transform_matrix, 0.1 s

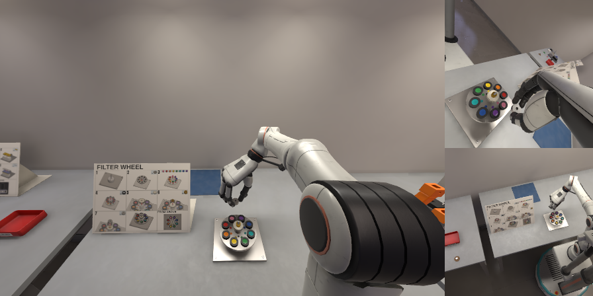R 486 84 142, 1 1 -100, -33 94 1, 20, tips 22 45 176, 34 86 178, 9 87 177, -15 61 79, -31 60 72. Base. Camera 33 154 629, 88 -2 -47, -3 -100 0
matrix: -0.945 -0.328 0.013 0.486 -0.328 0.945 0.013 0.084 -0.016 0.008 -1.000 0.142; gripper: 0.020; thumb: 0.022 0.045 0.176; index: 0.034 0.086 0.178; middle: 0.009 0.087 0.177; ring: -0.015 0.061 0.079; little: -0.031 0.060 0.072
base: 0.000 0.000 0.000

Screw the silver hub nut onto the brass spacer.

matrix: -0.933 -0.359 -0.004 0.484 -0.359 0.933 0.004 0.081 0.002 0.005 -1.000 0.143; gripper: 0.006; thumb: 0.024 0.062 0.171; index: 0.033 0.077 0.175; middle: 0.009 0.081 0.175; ring: -0.015 0.060 0.080; little: -0.031 0.059 0.072
